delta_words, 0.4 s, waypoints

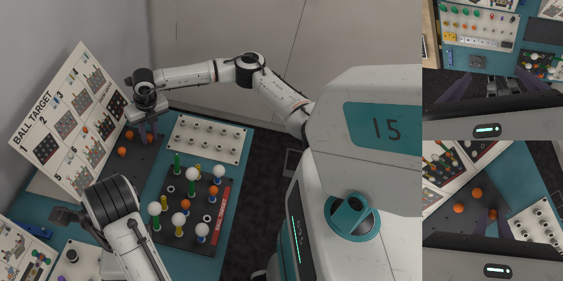R -144 1061 804, -1 100 0, 86 0 52, 25. L -105 733 251, 0 100 0, -4 0 100, 128. Camera 1949, 5 80 60, 100 -6 0

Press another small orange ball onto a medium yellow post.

R right 90 up 103 near 76 tipaway 0 close 25 L right 0
